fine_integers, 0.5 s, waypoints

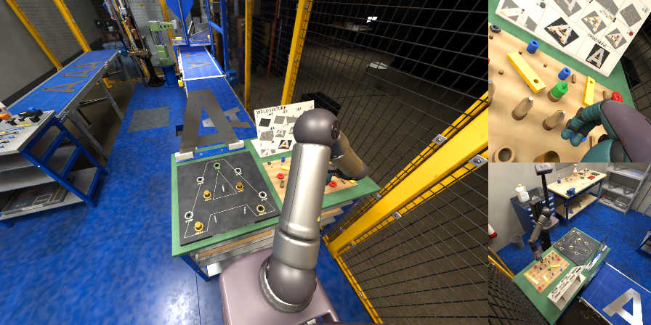R 392 -405 91, -1 0 -100, 96 -29 -1, 38, tips 15 20 124, 24 73 126, 6 73 125, -10 40 66, -21 39 59. Base. Camera 19 128 758, 66 -20 -72, -29 -96 0
39169,-40458,9112,-25176,-18701,38,3831,1529,2005,12415,2355,7344,12559,617,7328,12543,-996,4032,6607,-2101,3921,5939,0,0,0

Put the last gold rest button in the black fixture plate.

39133,-40505,4735,-25175,-18703,35,3840,1538,1989,12416,2352,7350,12556,614,7334,12540,-998,4031,6618,-2098,3974,5869,9,2,2
